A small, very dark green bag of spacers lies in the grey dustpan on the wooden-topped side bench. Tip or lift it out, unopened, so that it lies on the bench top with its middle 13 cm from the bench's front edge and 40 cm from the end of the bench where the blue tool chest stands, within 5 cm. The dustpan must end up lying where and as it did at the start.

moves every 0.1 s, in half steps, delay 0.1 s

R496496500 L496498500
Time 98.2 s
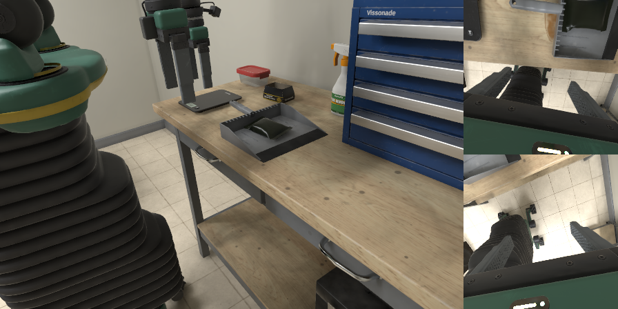C529 R471547402500600500541500409110e412427404 L473563476500600500541500409110e412447489

R500498504
R507498507500504500500
R516502512500506500500 L498496502
R526504519500510500500
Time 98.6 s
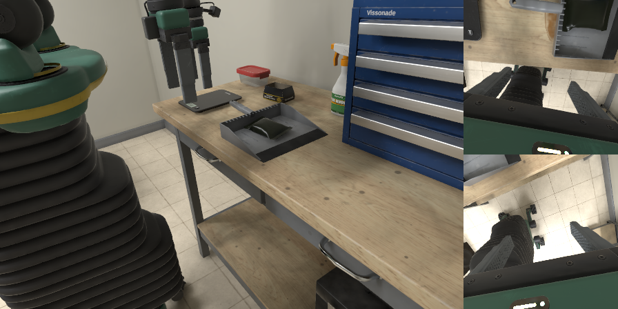C529 R473548403500600500539500408110e414427405 L473563476500600500541500409110e412447489

R537506526500514498500
R546508531500518498500
R553512538500520500500
R558514546500522500500
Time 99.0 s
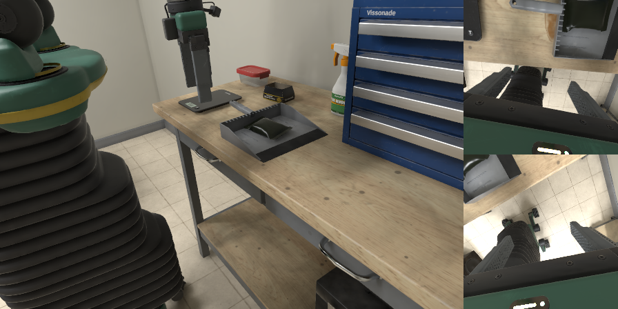C529 R483550409499600500527500404110e424430410 L473563476500600500541500409110e412447489

R561514553500526498500
R561514557500528498500
R562518563500530498500
R562520567502532498500
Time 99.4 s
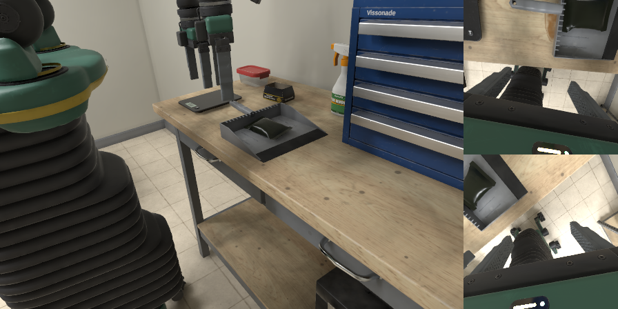C529 R494554419499600499510499401110e433434416 L473563476500600500541500409110e412447489

R559522572502532498500
R555522576500534498500
R552524580500534498500
R550528581502534498500
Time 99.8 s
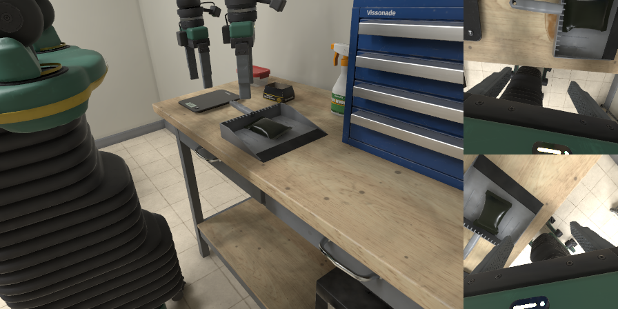C529 R507559435499600499486499401110e443443425 L473563476500600500541500409110e412447489

R546530579502534498500
R541528576502536496500
R533526571500534496500
R524526568500534498500
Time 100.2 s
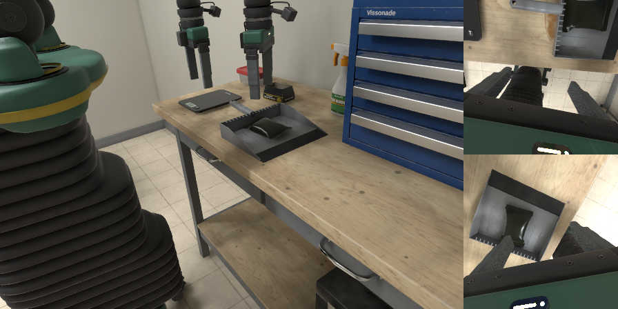C529 R516566451499600500461499408110e451454436 L473563476500600500541500409110e412447489

R519530560502532498500
R514532553502530498500
R509532545502528498500
R506532536500526498500
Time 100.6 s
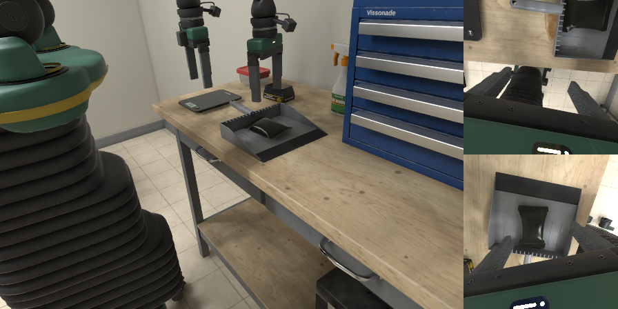C529 R520573463499600499441499419110e454465444 L473563476500600500541500409110e412446489

R504530530500524498500
R499524526502522498500
R494520521502518500500
R494516515502514500500
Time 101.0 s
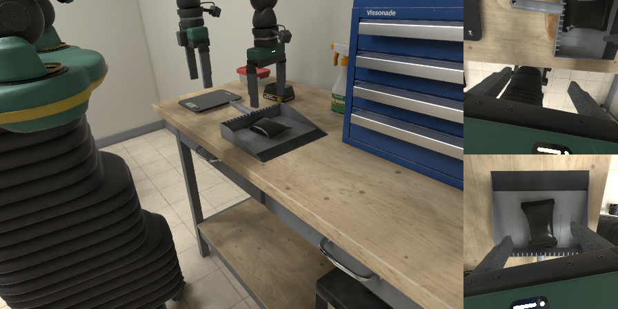C529 R521579469500600500428500431110e456472448 L473563476500600500541500409110e412446489

R495512509500510500500
R496506504500508498500
hold
R496498500
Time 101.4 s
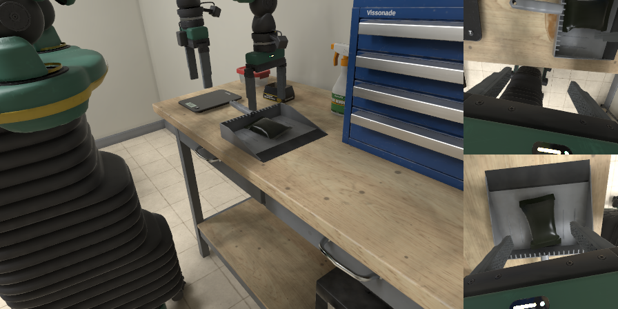C529 R521582471500600500423500436110e456475450 L473563476500600500541500409110e412446489

hold
hold
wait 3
R496494498
hold
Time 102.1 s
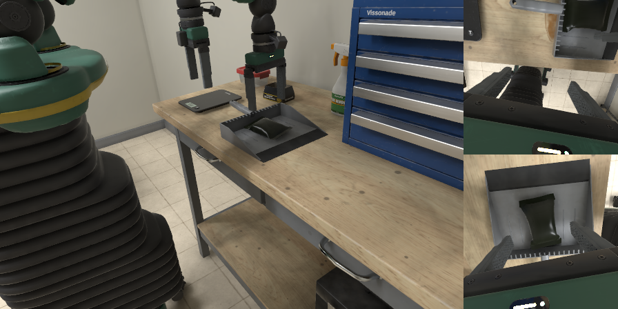C529 R521582471500600500423500436110e456475450 L473563476500600500541500409110e412446489

hold
R496496500
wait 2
R498498500
R498504500
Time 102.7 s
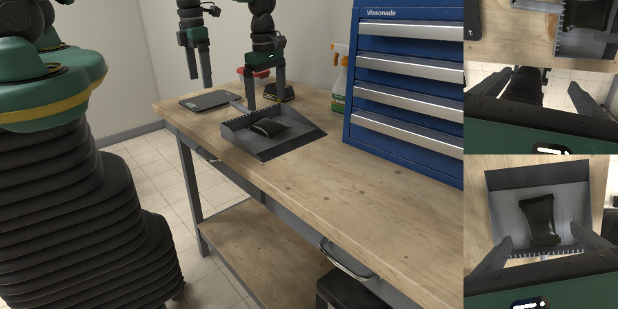C529 R520582471500600500423500436110e455474450 L473563476500600500541500409110e412446489

R498508500
R498510500
R498510500500500500497
R496510500
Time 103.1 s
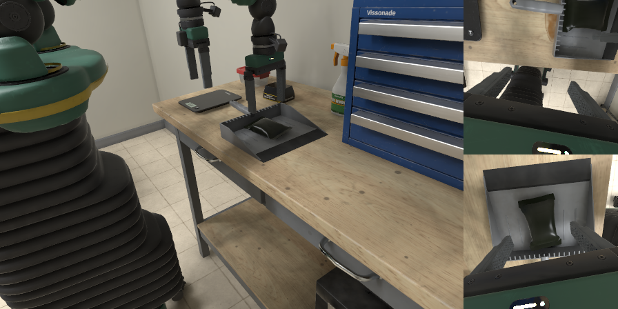C529 R520585471500600500423500436107e456476450 L473563476500600500541500409110e412446489

R496508500e509508493
R498506500
R500506500
R498508500
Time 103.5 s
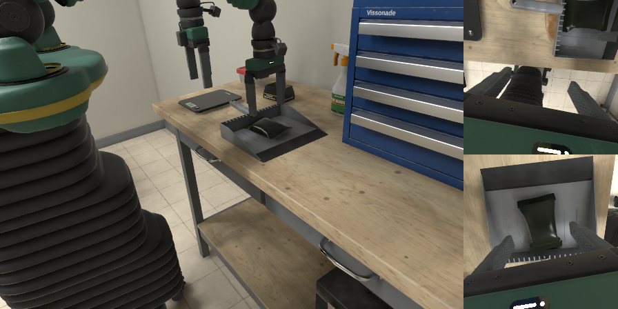C529 R520587471500600500423500436107e457477449 L473563476500600500541500409110e412447489

R498508500500500500503e509510495
R498508500
R498508500
R498510500
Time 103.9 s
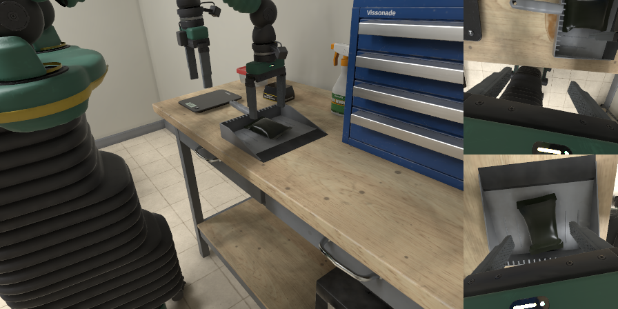C529 R521589471500600500423500436107e458478448 L473563476500600500541500409110e412446489

R498508500500500500503
R498508500500500500496
R498510500500500500493
R498510500
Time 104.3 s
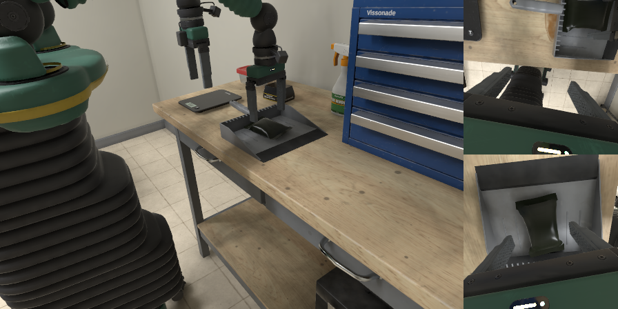C529 R521592471499600499423499436103e459481449 L473563476500600500541500409110e412446489

R498508500
R498508500
R496508500
R496510498
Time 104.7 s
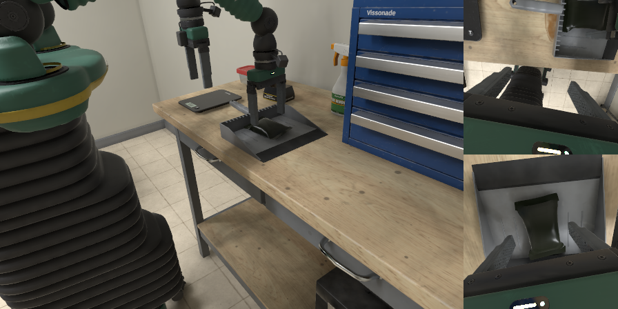C529 R521594471500600500423499436103e460482449 L473563476500600500541500409110e412446489

R496510498e507508493
R496508500
R498508502
R496510502
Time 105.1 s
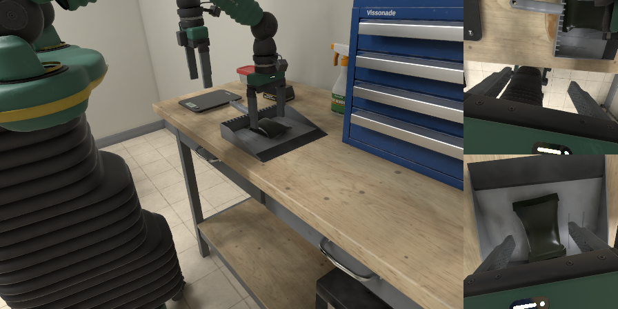C529 R521597471499600499423499436103e461483448 L473563476500600500541500409110e412446489

R496510500
R496508500
R496508500
R494508503
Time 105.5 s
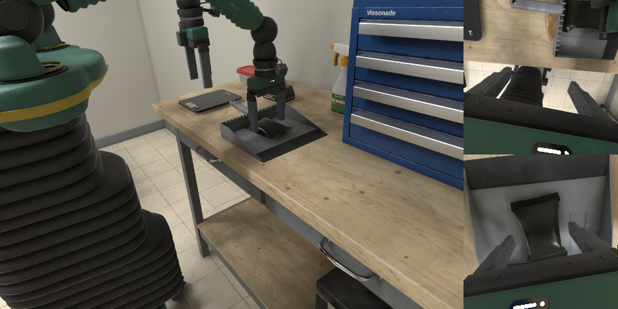C529 R520600471500600499423499436103e461485448 L473563476500600500541500409110e412446489

R496508502
R496508500
R498508498
R498506498
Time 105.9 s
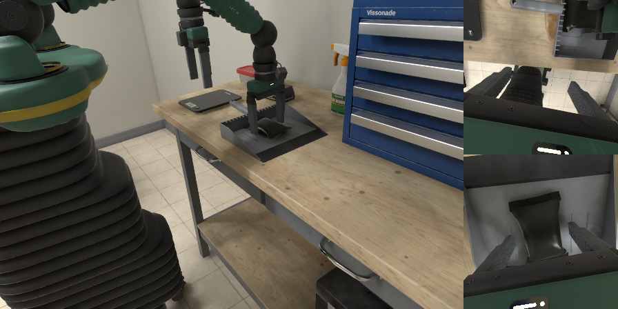C529 R520602472499600499423499436103e462487449 L473563476500600500541500409110e412446489

R500502500
R498502500
R498502498
R496502498
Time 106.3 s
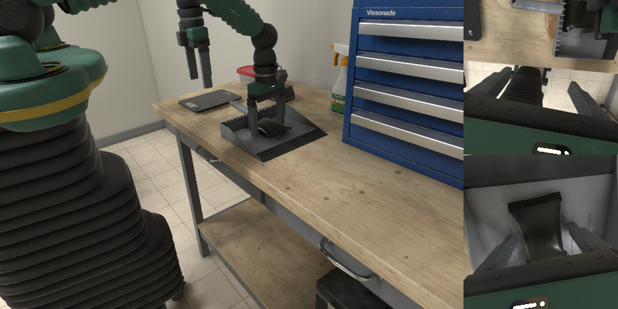C529 R520603472499600500423499436103e462488449 L473563476500600500541500409110e412446489

R496502500
R496502502
R498502500
R498502498
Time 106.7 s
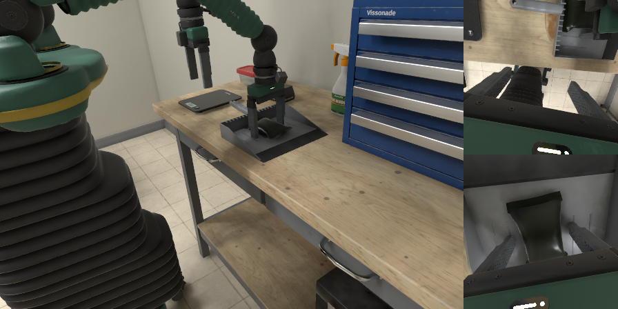C529 R520605472500600500423499436103e462489449 L473563476500600500541500409110e412446489

R498502498
R498496500
hold
hold
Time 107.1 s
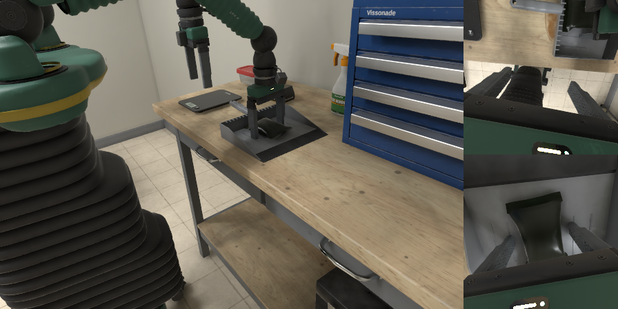C529 R520605472500600500423500436103e462489449 L473563476500600500541500409110e412446489

hold
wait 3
R496494500
R496490500
hold
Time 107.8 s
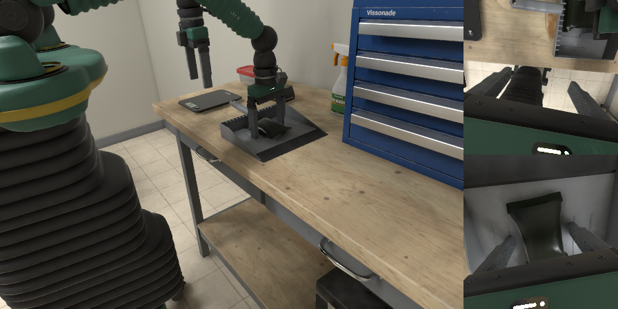C529 R520605472500600500423499436103e462489449 L473563476500600500541500409110e412446489

hold
hold
R496498498500500500497
R494498497
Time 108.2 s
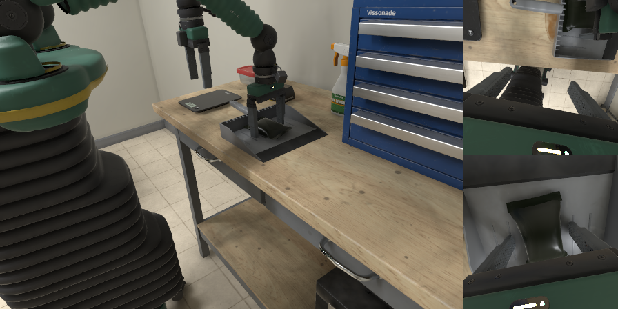C529 R520604472500600500423499436103e462488449 L473563476500600500541500409110e412446489

R494496497500500498497
hold
R498496500500500500497
hold
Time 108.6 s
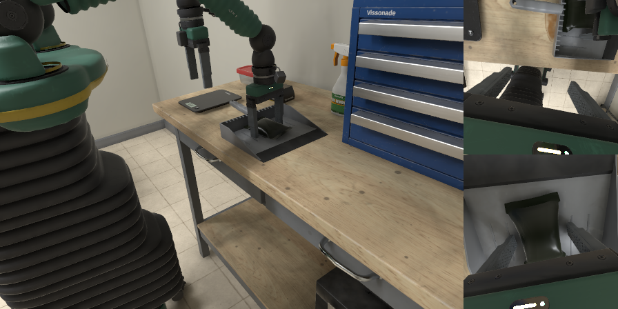C529 R519604471500600500423500436094e461487449 L473563476500600500541500409110e412446489

R498496500500500500497
R498496500
R498496500500500500497
hold
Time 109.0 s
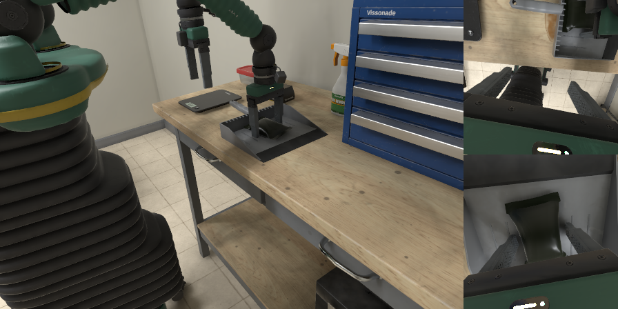C529 R520604471500600500423500436088e462487449 L473563476500600500541500409110e412446489

R496496500500500500497
hold
R498496500500500500497
hold
